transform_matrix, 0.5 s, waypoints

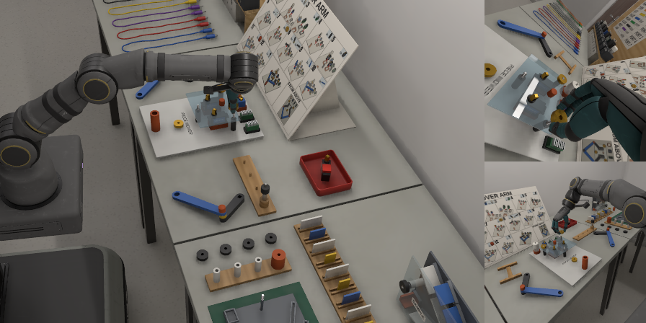R 570 64 92, 0 0 -100, 10 100 0, 19, tips 13 22 104, 18 53 105, 4 54 105. Camera 353 -1159 1134, 14 69 -71, 99 -16 4
matrix: -0.995 0.096 0.001 0.570 0.096 0.995 0.000 0.064 -0.001 0.000 -1.000 0.092; gripper: 0.019; thumb: 0.013 0.022 0.104; index: 0.018 0.053 0.105; middle: 0.004 0.054 0.105

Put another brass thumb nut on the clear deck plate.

matrix: -0.995 0.097 0.002 0.572 0.097 0.995 0.000 0.065 -0.002 0.000 -1.000 0.086; gripper: 0.004; thumb: 0.014 0.035 0.101; index: 0.017 0.044 0.103; middle: 0.004 0.050 0.103
